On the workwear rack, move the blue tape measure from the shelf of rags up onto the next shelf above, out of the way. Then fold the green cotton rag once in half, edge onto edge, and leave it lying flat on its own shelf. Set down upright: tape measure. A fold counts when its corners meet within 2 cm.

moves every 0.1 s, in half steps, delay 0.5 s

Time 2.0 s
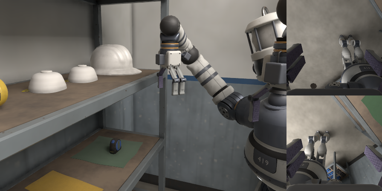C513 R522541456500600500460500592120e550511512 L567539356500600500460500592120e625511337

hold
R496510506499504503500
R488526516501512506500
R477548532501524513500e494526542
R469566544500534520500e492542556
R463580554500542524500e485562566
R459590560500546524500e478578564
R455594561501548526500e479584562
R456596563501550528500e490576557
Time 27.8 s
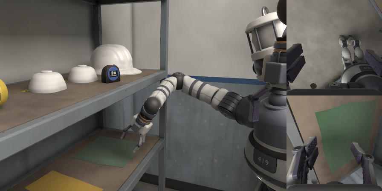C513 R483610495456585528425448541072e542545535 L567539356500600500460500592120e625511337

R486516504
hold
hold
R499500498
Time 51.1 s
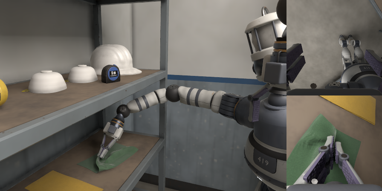C513 R450622494458573445409465523002e538560534 L567539356500600500460500592120e625511337

R455478537501516513500
R462482532500514511500
R476488519501510508500
R488494507
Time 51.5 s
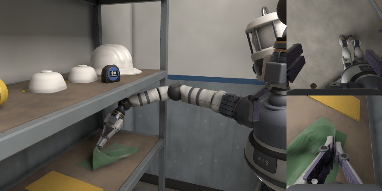C513 R447613503452568444412461528002e540560537 L567539356500600500460500592120e625511337

hold
hold
hold
hold
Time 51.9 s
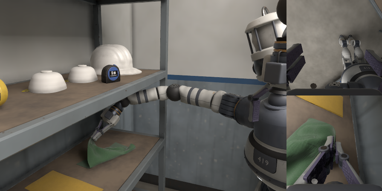C513 R439608511442564450419454536002e539560535 L567539356500600500461500592120e625511337

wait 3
R490510498504504498500
R480522494507510495500
R469534485510514493500
R464540483510518493500
R465542476508518494500
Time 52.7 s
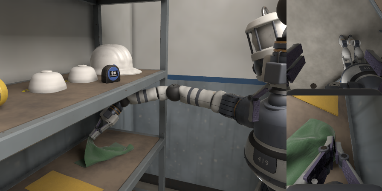C513 R437608512439563451421452538002e538560535 L567539356500600500460500592120e625511337

R471540469505516496500
R478534466502512499500
R484524470500508500500
R493514484
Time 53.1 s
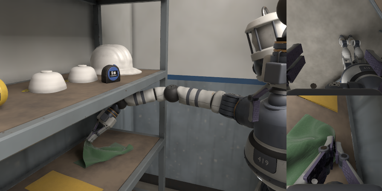C513 R433612510439567458421453540002e535560531 L567539356500600500460500592120e625511337

R497506493498502501500
hold
hold
hold
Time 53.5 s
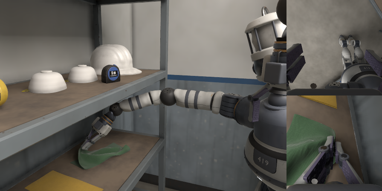C513 R428619505437570465424454546002e530562522 L567539356500600500461500592120e625511337

R491492489500502504500
R481482478498506510500
R470478463495508513500
R468482457495510513500
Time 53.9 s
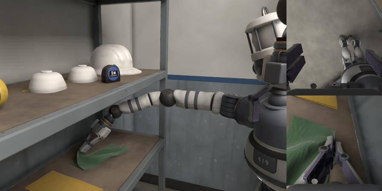C513 R427621503436569466425454548002e529563521 L567539356500600500460500592120e625511337

R471502458497512508500
R481520467499514498500
R492528482501512488500
R502524495501510482500
R505514502501506487500
